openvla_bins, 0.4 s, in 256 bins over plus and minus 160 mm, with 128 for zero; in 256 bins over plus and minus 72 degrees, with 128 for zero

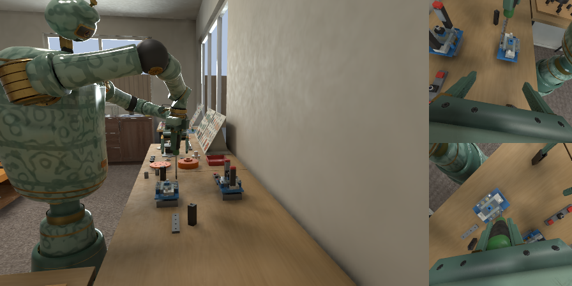R -156 14 1036, -11 97 23, 30 -19 94, 29. L -186 36 1218, 7 83 -55, -99 1 -11, 100. Base. Camera 1216, 1 -98 -20

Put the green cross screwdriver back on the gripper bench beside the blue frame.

130 120 118 119 83 119 0 128 128 128 128 128 128 232 128 128 128
